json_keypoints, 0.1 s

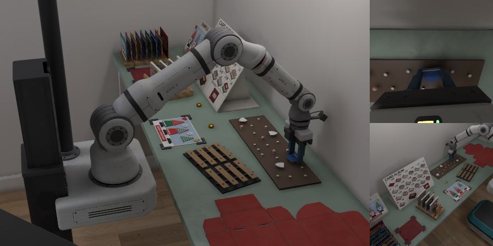R 703 50 29, 1 0 -100, 8 -100 0, 45. Base. Camera -108 -1360 1035, 24 84 -48, 96 -28 0
{"arm": {"points": [701.5, 49.5, 148.5, 699.9, 82.2, 28.6, 705.3, 17.4, 28.5]}, "base": [0.0, 0.0, 0.000]}

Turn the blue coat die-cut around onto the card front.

{"arm": {"points": [693.9, 54.4, 162.2, 690.7, 86.0, 42.3, 699.2, 23.6, 42.2]}}
